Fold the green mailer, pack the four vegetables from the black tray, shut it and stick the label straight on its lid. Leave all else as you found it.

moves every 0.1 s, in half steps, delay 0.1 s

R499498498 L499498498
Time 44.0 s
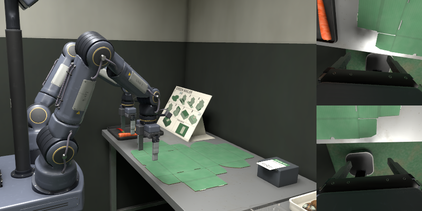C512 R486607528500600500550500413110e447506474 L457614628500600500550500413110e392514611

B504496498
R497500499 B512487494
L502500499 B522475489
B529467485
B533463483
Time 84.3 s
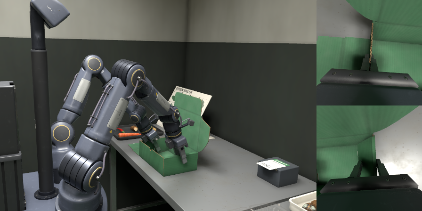C512 R523628563529594519546504411042e469527500 L498636618545586523546500411003e418528599

R502530495
R499496498
hold
hold
hold
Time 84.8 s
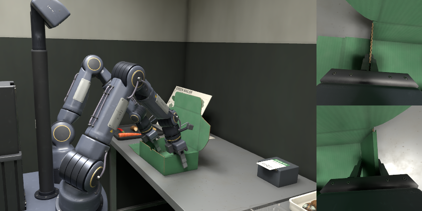C512 R524632562531594515546500411042e469528503 L498636617546586522545498411002e417528600

hold
R502508499
R503520496
R502518495
R503508494500500500460
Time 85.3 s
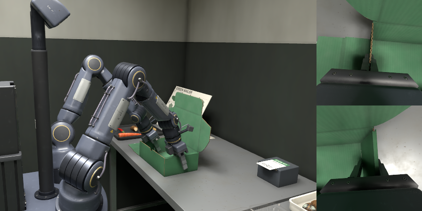C512 R524634562531594516546500411042e470529504 L498636617545587523546500411002e418528599

R506502490500500500460
R507500485500500500490
R507498483500500500460
R506496485500500500468
hold
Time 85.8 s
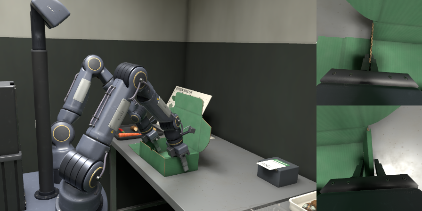C512 R526635559530594516546500411024e471529502 L498636617545586523546500411002e418528599

hold
R499498498
hold
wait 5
R496502497502500499509
R496508497
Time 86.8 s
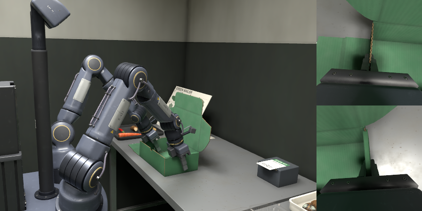C512 R526635559531594516546500411009e471529502 L498636617545586523546500411002e418528599

R499512498500498500500
R499518498
R499524498
R497524499
R497526499
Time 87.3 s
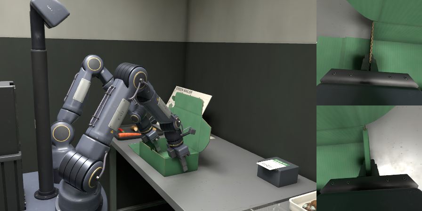C512 R526636559531594516546500411010e472529503 L498636617545586523546500411002e418528599

R497526499
hold
hold
R499524498
hold
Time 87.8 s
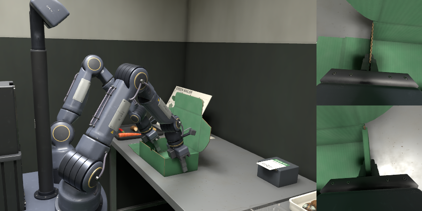C512 R526637559530594515546500411010e472530503 L498636617545586523546500411002e418528599

hold
hold
R499514498501498497490 L500498500500500500528
R499510498 L500492500
R499508498 L499470498
L496442497
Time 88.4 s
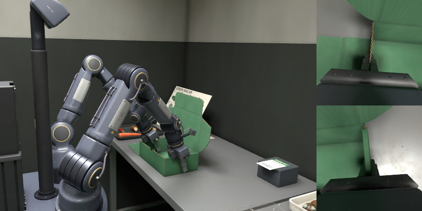C512 R526637559529594516546500411009e473530503 L498635617544587523546501411002e417527599

L494410497496502500500
L485402506489502506500
R499508498 L475430530476502518500
L465462549460504531470
L459482566450508534500
